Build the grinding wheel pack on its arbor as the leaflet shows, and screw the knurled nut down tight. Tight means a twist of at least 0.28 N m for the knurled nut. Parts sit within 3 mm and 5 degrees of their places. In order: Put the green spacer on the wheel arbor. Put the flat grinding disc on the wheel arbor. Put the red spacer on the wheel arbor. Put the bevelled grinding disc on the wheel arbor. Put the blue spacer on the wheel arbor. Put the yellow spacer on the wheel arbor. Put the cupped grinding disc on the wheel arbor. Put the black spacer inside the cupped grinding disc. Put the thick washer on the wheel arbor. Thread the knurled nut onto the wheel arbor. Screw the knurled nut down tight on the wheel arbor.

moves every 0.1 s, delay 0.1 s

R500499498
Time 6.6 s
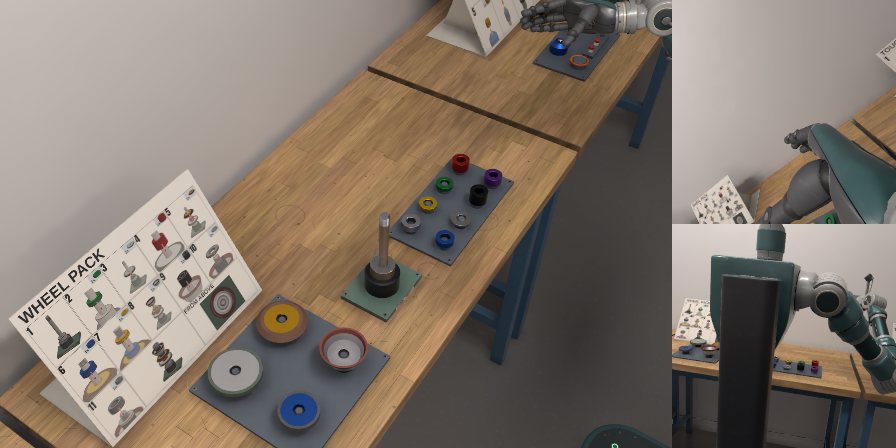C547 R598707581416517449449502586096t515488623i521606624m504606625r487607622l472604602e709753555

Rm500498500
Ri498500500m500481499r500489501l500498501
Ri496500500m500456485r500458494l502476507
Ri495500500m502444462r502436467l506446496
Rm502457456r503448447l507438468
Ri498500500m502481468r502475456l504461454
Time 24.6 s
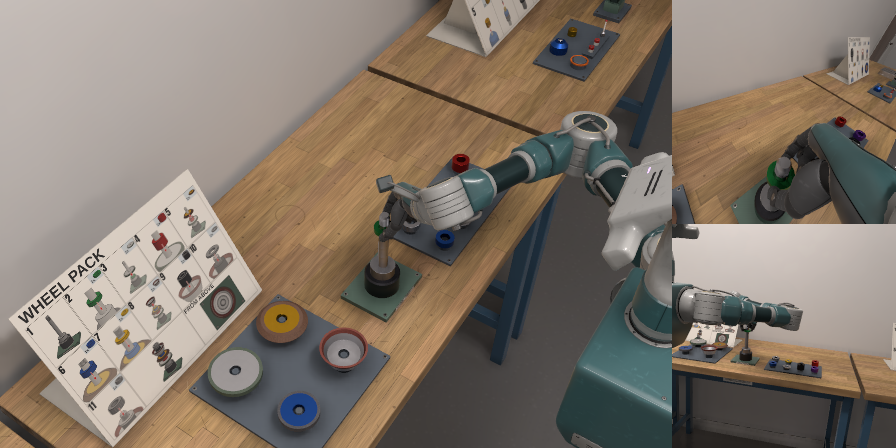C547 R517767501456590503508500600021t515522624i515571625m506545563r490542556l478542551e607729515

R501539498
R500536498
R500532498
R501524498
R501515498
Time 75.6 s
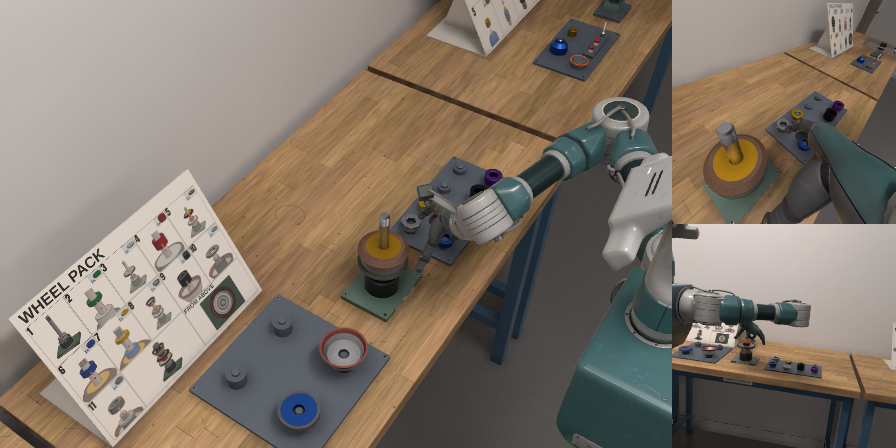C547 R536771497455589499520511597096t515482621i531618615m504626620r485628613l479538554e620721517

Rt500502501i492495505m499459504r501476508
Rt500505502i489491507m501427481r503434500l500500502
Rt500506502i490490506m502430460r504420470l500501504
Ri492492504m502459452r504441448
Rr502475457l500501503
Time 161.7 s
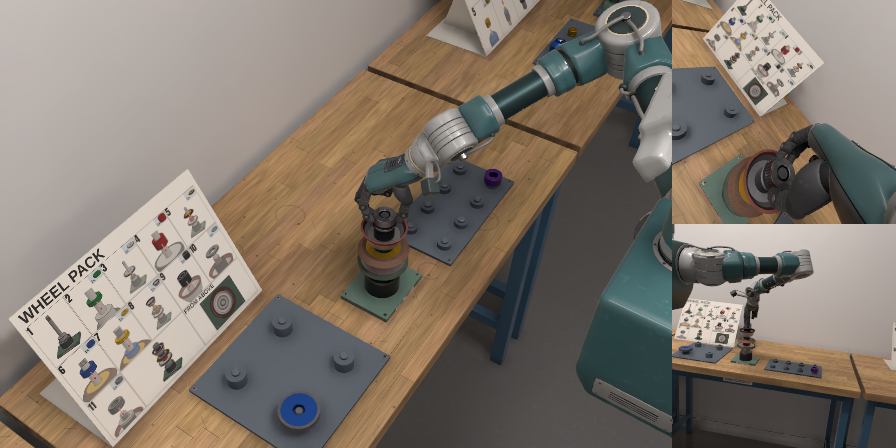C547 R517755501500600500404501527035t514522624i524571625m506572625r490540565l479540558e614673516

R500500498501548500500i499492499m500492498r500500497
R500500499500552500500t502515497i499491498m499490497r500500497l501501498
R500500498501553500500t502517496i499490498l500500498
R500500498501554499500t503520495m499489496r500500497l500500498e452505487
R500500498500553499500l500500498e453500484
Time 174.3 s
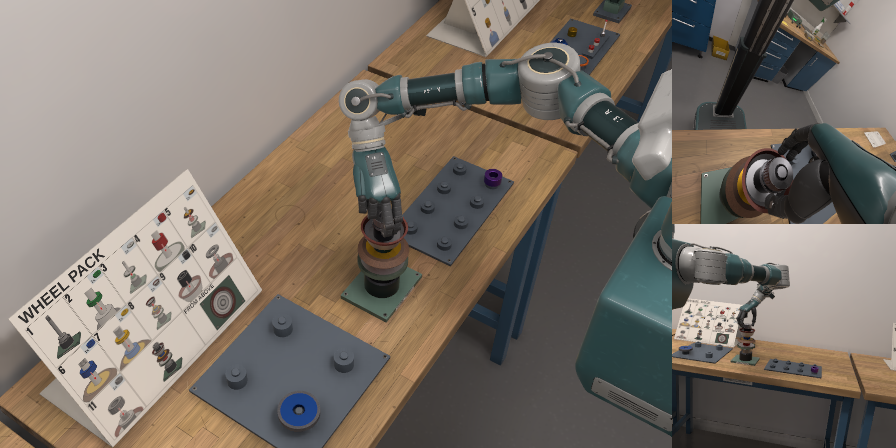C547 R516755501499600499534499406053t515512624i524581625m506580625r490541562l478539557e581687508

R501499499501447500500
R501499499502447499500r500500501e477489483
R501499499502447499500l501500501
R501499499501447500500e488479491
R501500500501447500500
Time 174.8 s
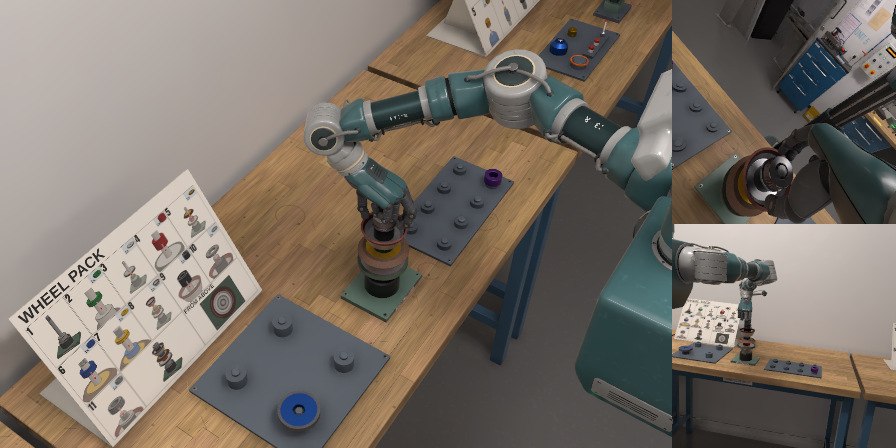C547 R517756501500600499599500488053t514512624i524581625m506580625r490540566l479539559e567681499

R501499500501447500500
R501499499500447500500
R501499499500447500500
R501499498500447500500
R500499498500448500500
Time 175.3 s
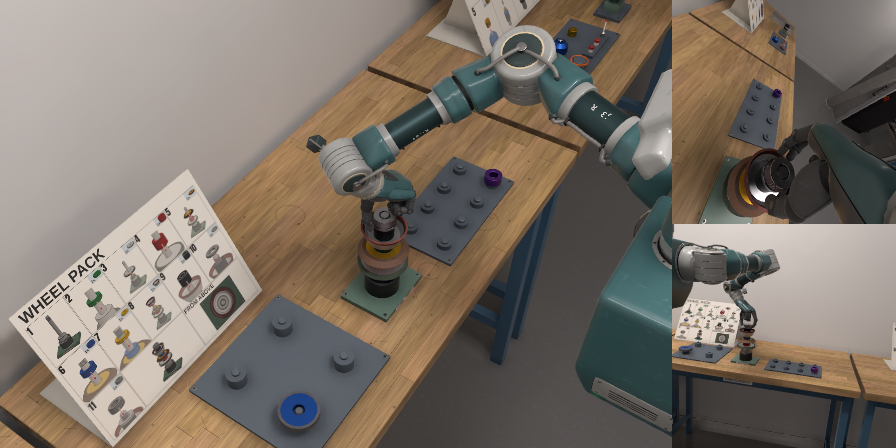C547 R517755501500600499570500571053t514512624i524581625m506580625r490540566l479539559e571673501

R500499498500448500500
R501500498500448500500
R501500498500448500500e540499519
R500500498500449501500e548512522
R500499499500459501500
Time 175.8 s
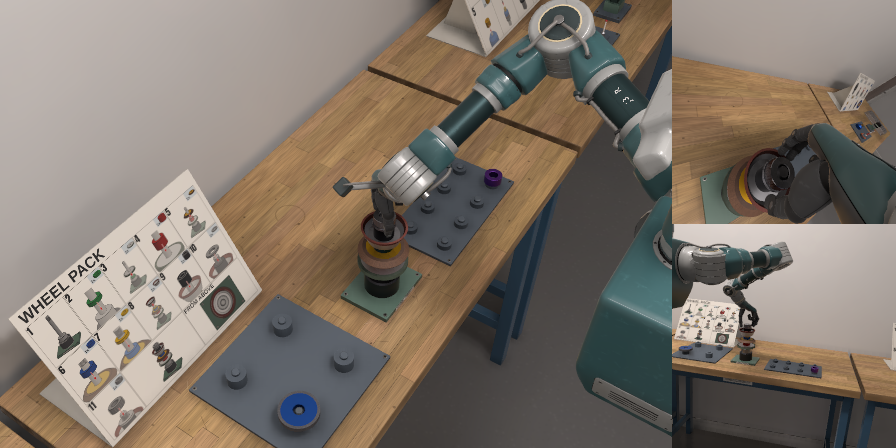C547 R517755501501600500478500598053t514512624i524581625m506580625r490540566l479539559e587667509

R501499499500471501500
R499499498500485500500
hold
hold
hold
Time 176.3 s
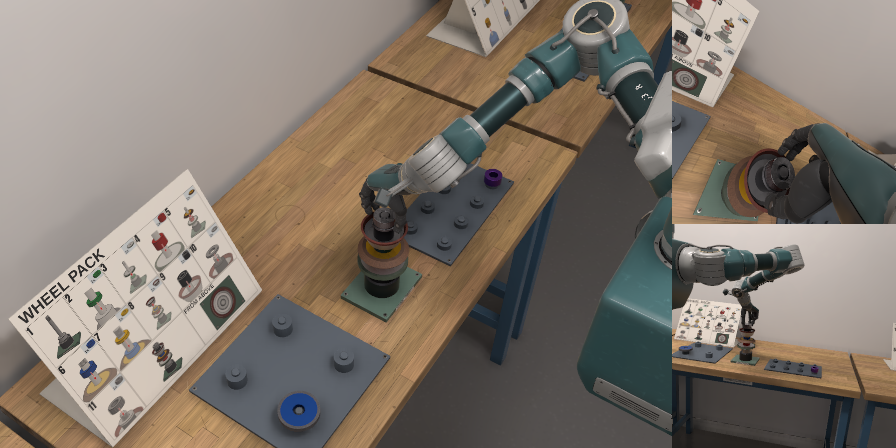C547 R517755501501600501437500577053t514512624i524581625m506580625r490540566l479539559e599669513

hold
hold
R501500499
R501500499
hold
hold
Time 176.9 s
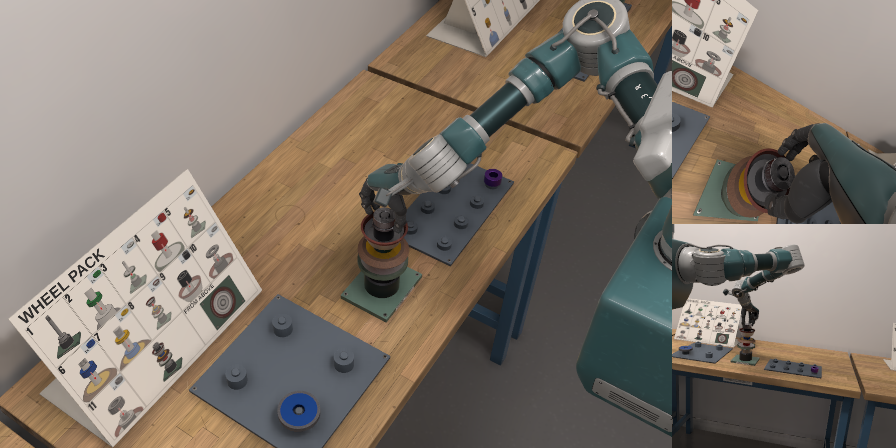C547 R517755501500600500437500578053t514512624i524581625m506580625r490540566l479539559e599669513

Rt501503500i500497500m500498500
Rt501505500i500495500m500495500
Rt500505500i500495500
Rt500505500i500495500m500496500
Rt500504500i500495500m500496500
Rt500504500i500495500m500496500
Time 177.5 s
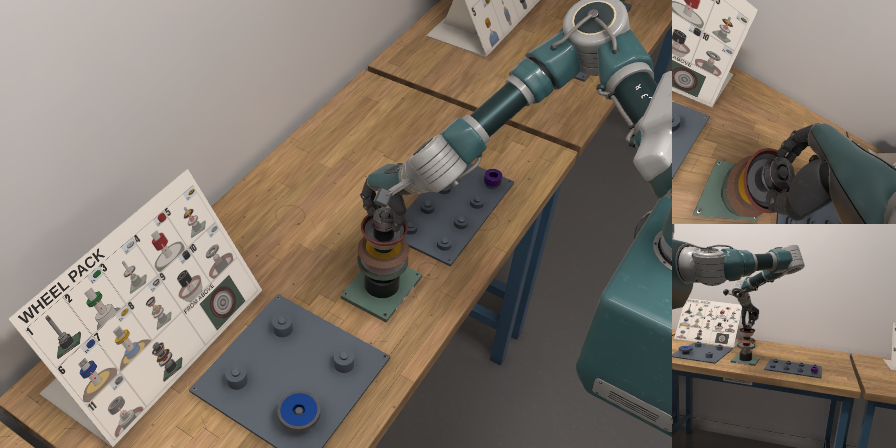C547 R517755501500600500437500578042t515518624i524575625m506575625r490540566l479539559e599669513

R501499498500501500500t500504500i500495500m500496500
Rt500504500i500497500m500496500
R501500498500503500500t500501500i500498500m499500500
R501500498500507500500t501516497i499491498m500493498r500500498l500500499
R501500498500516500500t503532490i498483495m499485495r500500497l500500497
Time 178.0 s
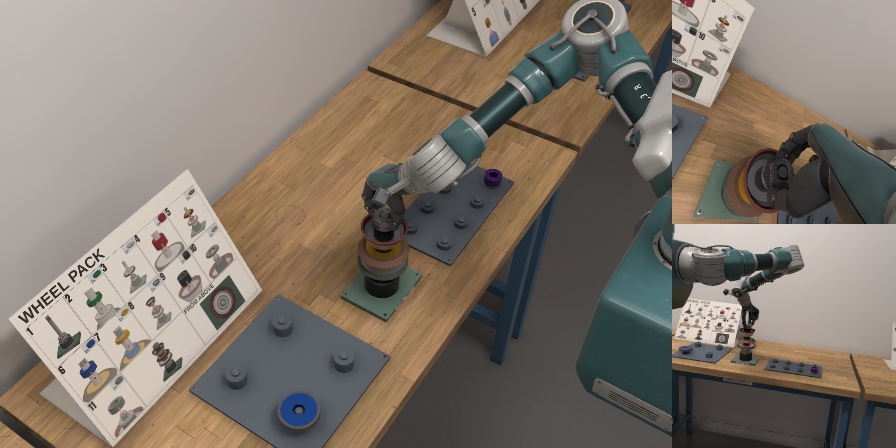C547 R517755501500600500440500580036t515521625i524572626m506573625r490540566l479539559e599669513

R500499498500525500500t505541483i497477493m499479492
R500499499500536500500i497478493r500500497
R500499499501545500500t505538485i496477493m500479492r500500497l501501498
R500499499501548500500t504532489i497481495m501483494l501501498
R500499499500548500500t504531490i497482495m501485495r500500497l501501498
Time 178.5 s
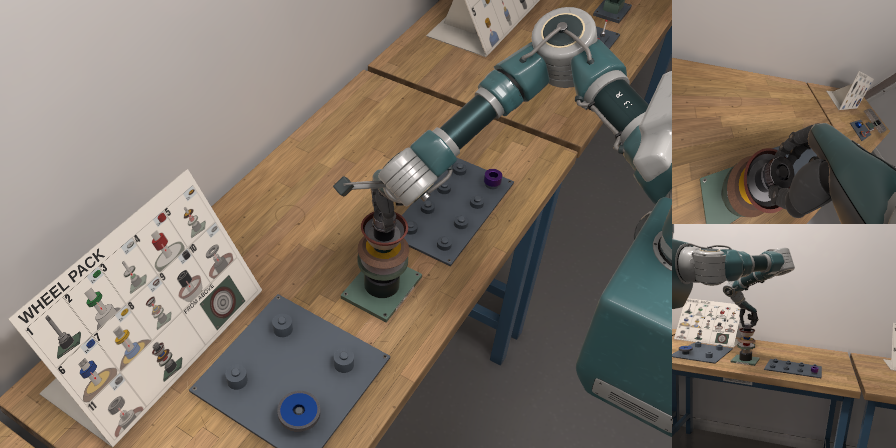C547 R517755501500600500499500600032t514524624i524570626m505570625r490540562l479540556e587672509

R500499499500549500500t505534487i497480494m500483494l500500498
R500499499500549499500t506538485i496479493m499481493r500501497l500500498
R501500499500548499500t506535487i496481494m499483494l500500498e476507485
R501500499501548500500t507538485i496479493m499481493r500501498l500501498e478502485
R501499498501549500500t508542482i496477492m500480492r500501498e483502487
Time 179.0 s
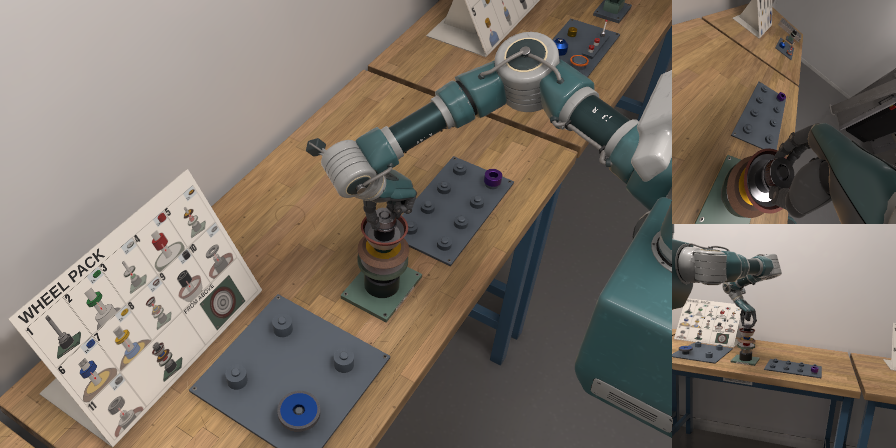C547 R517756501500600500579500562032t514523624i525569626m505570625r490541558l479541553e572678502

R501499498500549500500t507539483i497478492m500481492
R501499499500548500500t505533488i497482494m501485494l500501499e493512495
R501499499501548500500i497481494r499501499
R501499498501548500500t506537485i496480493m500483493
R500499498500548501500t507541483i496478492m499481492r499501499
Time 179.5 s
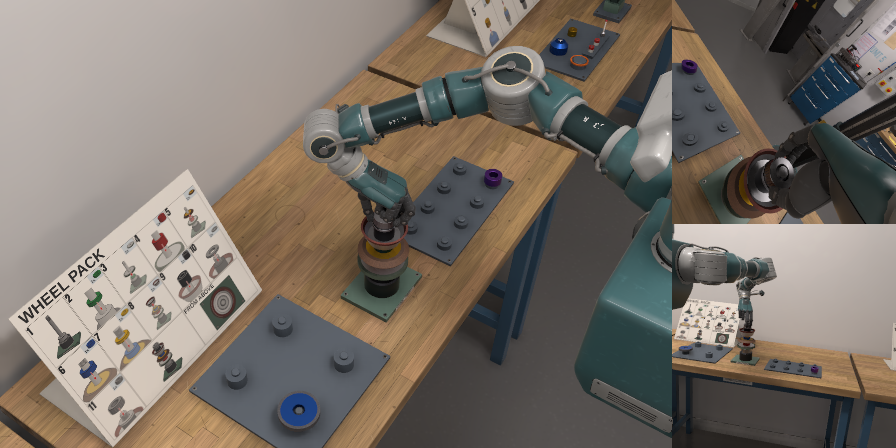C547 R517756501501600500597499474032t514523624i525569626m506570625r490542556l478542551e567682499

R501499498500549501500t507540484i496478493
R501499498501548500500t507536487i496480494m500483494
R500499498500545500500t508537485i496480493m500483493r500501500
R500499498500540500500t509541482i496478492m500481492
R500499498500535500500t509543481i496477491m499480491
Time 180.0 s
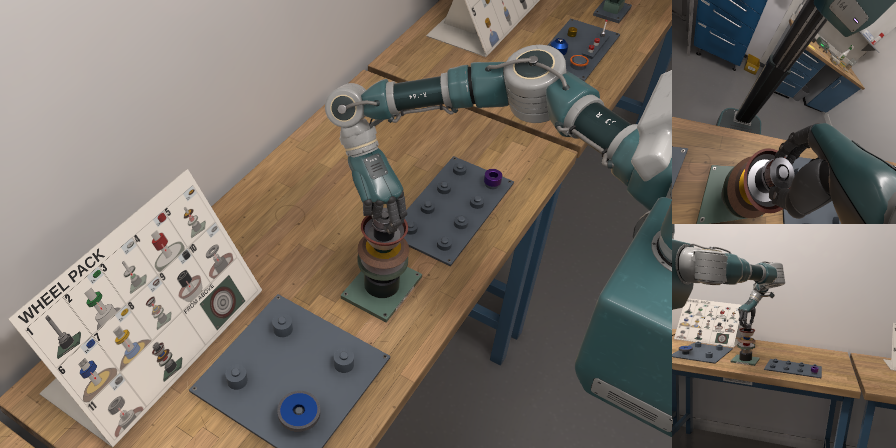C547 R517756501500600500542500409032t513523624i525569626m506570625r490543556l478542551e577686506

R500499498501529500500i496477492
R500499498501522501500
R500499498500516501500
R500499498500509500500t513543481
R499499498
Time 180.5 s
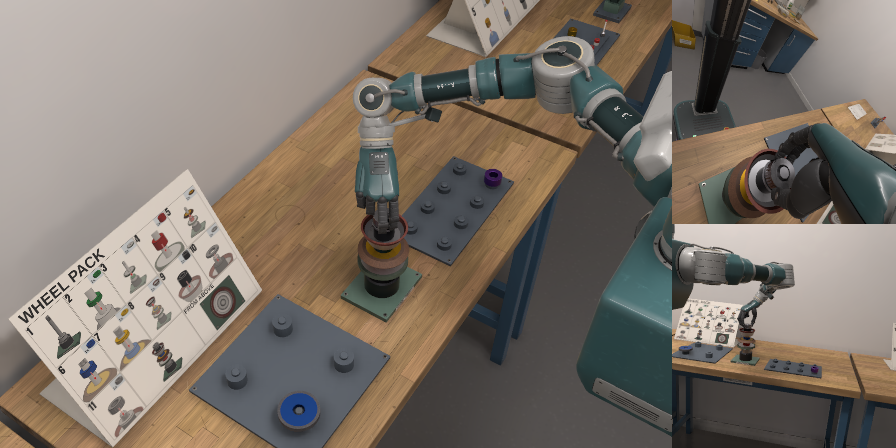C547 R517756501500600500500500400031t510523624i525568625m507570625r490543556l478542551e589686511

R499499498500501500500
Rt514543481m499479492
R500499498500503501500
R500499498500513500500
R500499498501524500500t514543481i495477492
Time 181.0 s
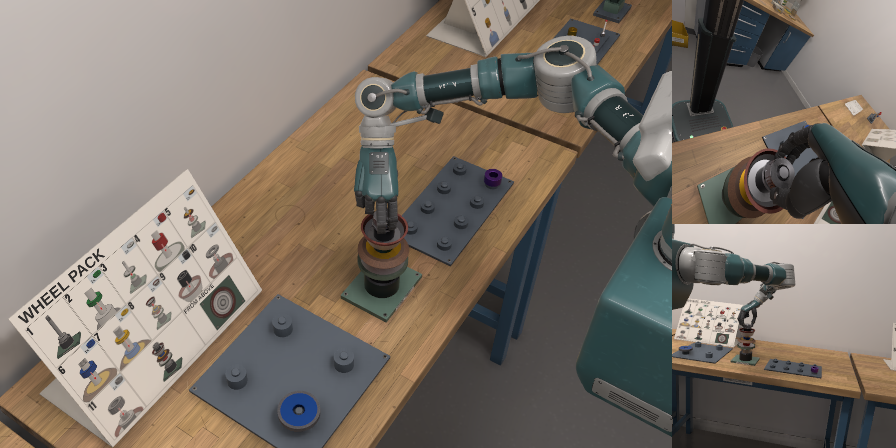C547 R517756501500600500496500400031t512523624i525568625m507570625r490543556l478542551e590686512

R500499498501533500500
R500499498500538500500
R500499498500538500500t515543480m499480492
R500499498500534501500
R499499498500526501500
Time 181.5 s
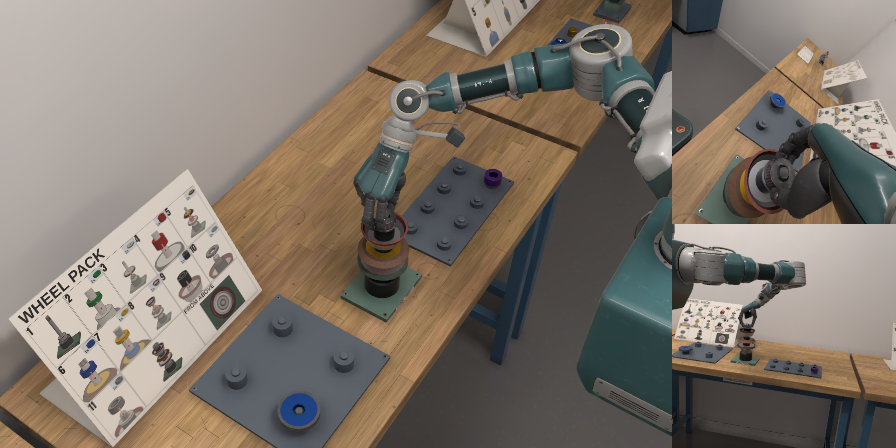C547 R517756501501600500439500421031t511523624i524568626m507570625r490543556l478542551e604683516

R499499499500519500500
R499499499500511500500
Rt517544480
hold
hold
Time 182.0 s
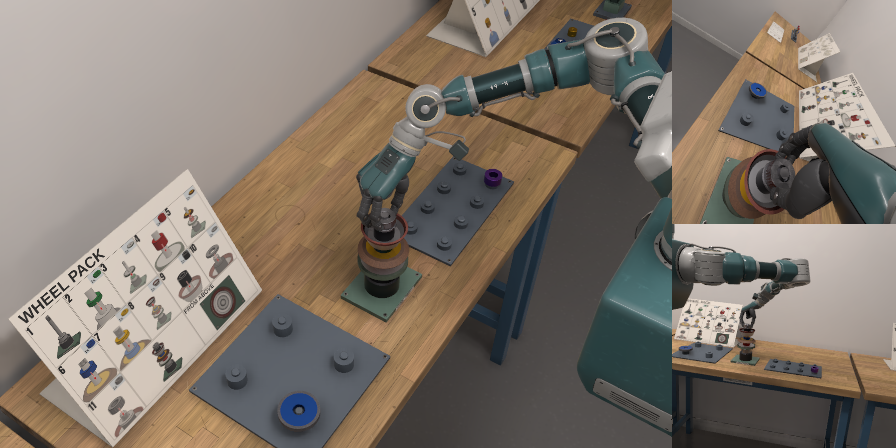C547 R517756501500600499423500436031t512523624i524568626m506570625r490543556l478542551e610681517

hold
Rt509524494i498488497m499489497
Rt499500500i500499500m501500500
Rt499499500i500501500m500501500
Rt499499500i500502500m500502500
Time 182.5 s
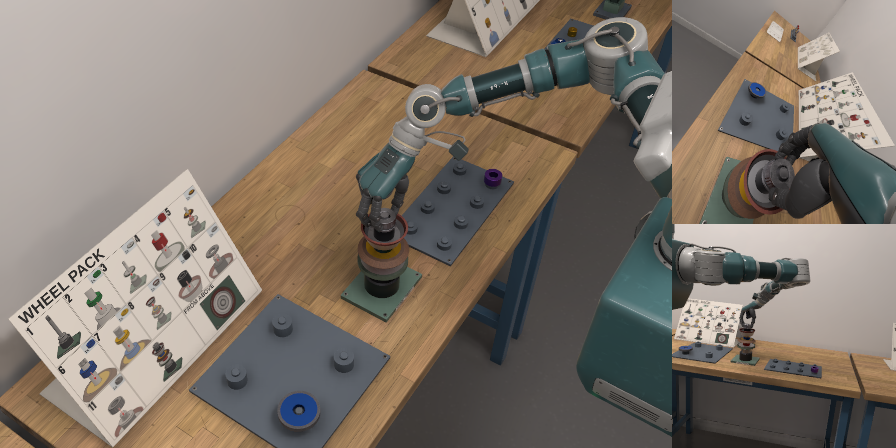C547 R517756501500600499423500436034t512521625i525569626m506571625r490543556l478542551e610681517

Rt500499500i499502500m500502500
Rt500499500i500502500m500503500
Rt502493499i499508499m500508500r500498503l501498502
Rt502489499i499514499m500513500r500499503l500499503
Rt502489499m500513500r500498507l501498506
Rt501494500m500508500r500500504l500499503
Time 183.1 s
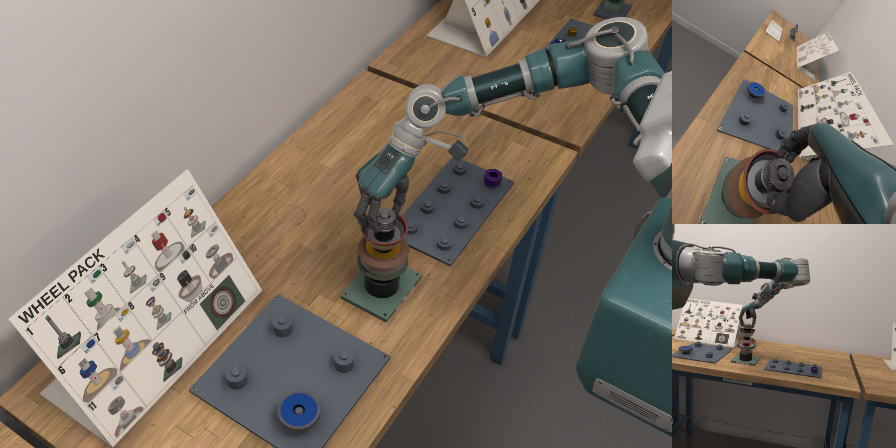C547 R517756501500600500422500437050t513514624i524578625m506579625r490542558l478541552e610681517

Ri500502500m500502500l501498504
Rm500499500r500500502l501499503
Rm500498500
Rr500500502l500500502
R501495498r500500502
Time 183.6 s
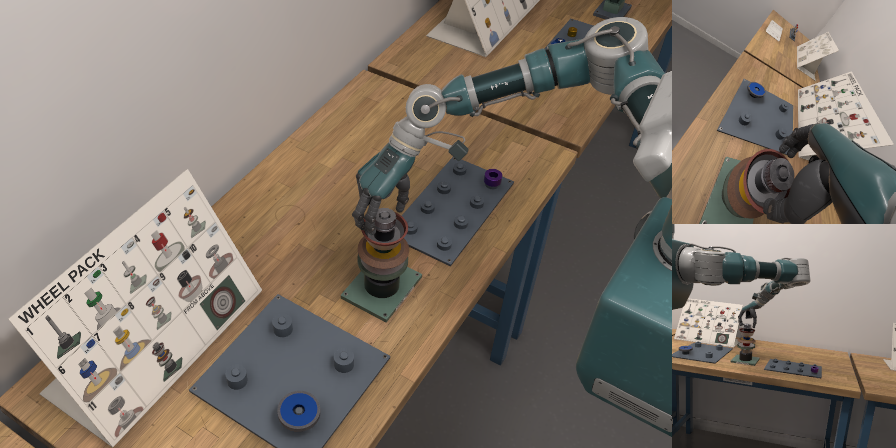C547 R517756501500600500422500437063t514508624i523585625m506586625r490541564l479539558e610681517

R501489498
R501479498r500499501
R503469496r500499501e507485500
R509463492e514482500
R517462486e519481499
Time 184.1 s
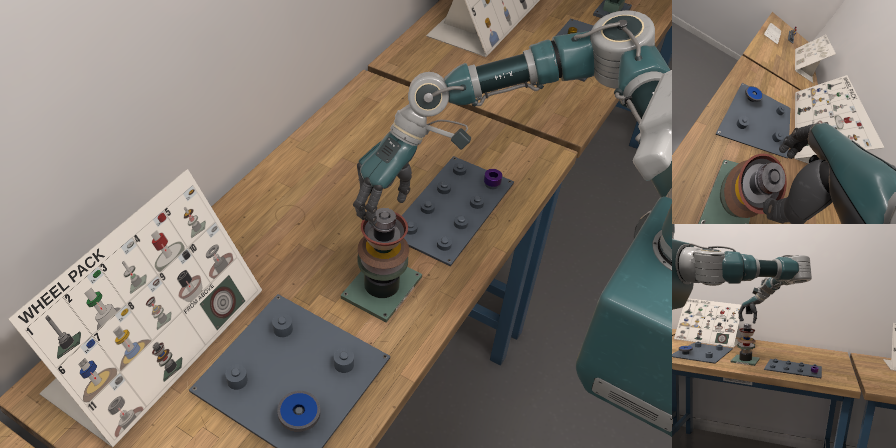C547 R518747501500600500422500437062t514508624i523585625m506585625r490541566l479539559e613677517

R524466483e526487499
R526471482
R522478484
R516486487500500499500
R509492491
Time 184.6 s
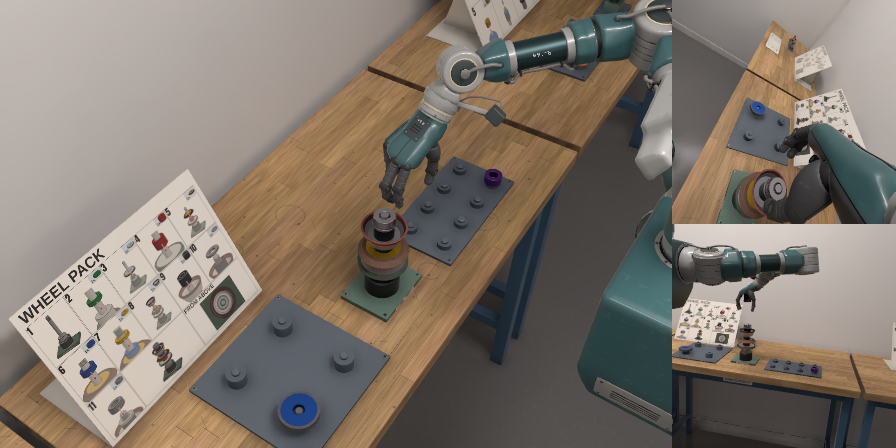C547 R529730493500600500422499437062t514508624i523585625m506585625r490540566l479539559e626670516

hold
R501499498
hold
R501499498
hold
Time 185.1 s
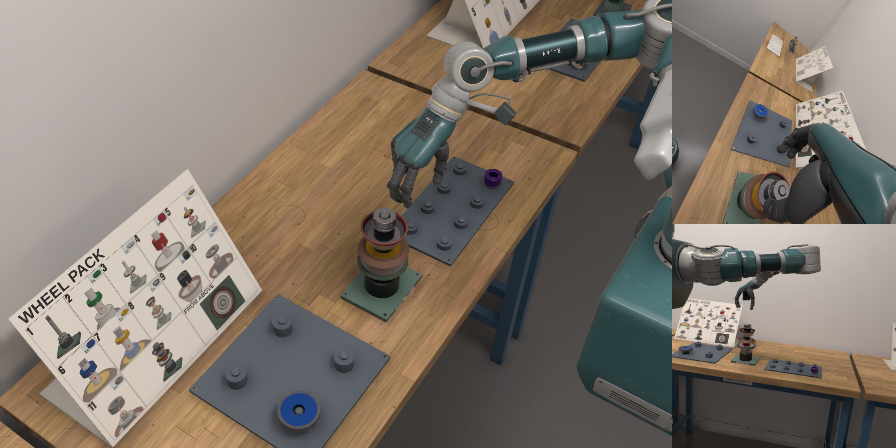C547 R531728491500600500422500437062t514508624i523585625m506585625r490540566l479539559e628669516

hold
R500499497
hold
hold
hold
hold
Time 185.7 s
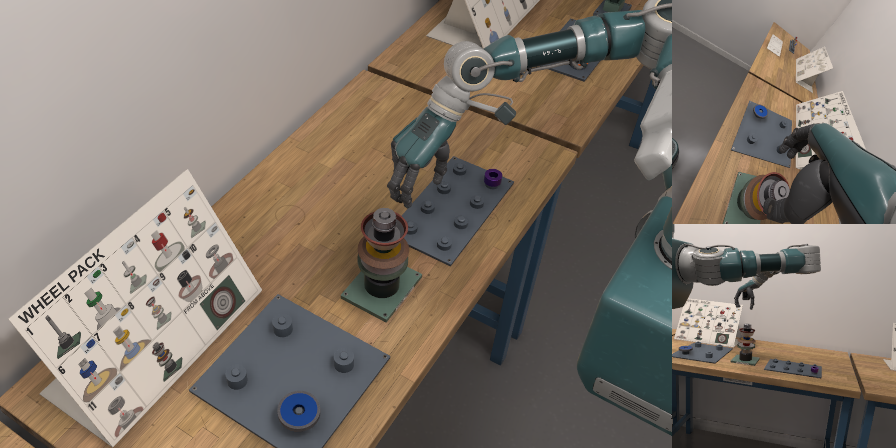C547 R531728491500600500422500437062t514508624i523585625m506585625r490540566l479539559e628669516

hold
hold
hold
hold
hold
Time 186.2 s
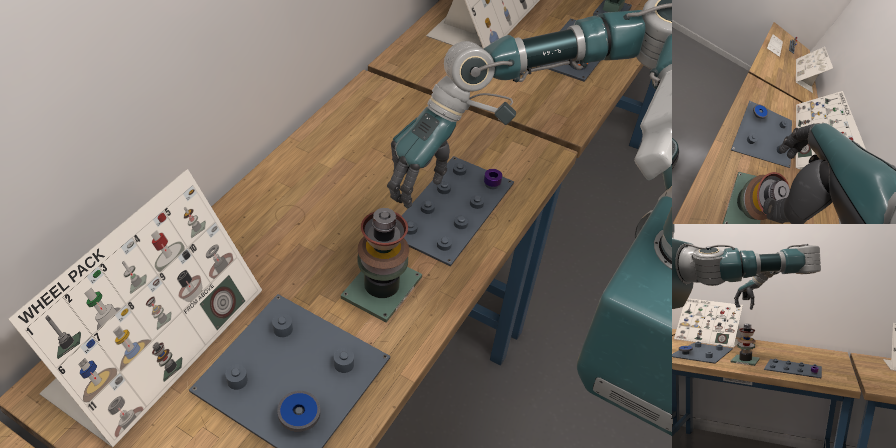C547 R531728491500600500422500437062t514508624i523585625m506585625r490540566l479539559e628669516

done
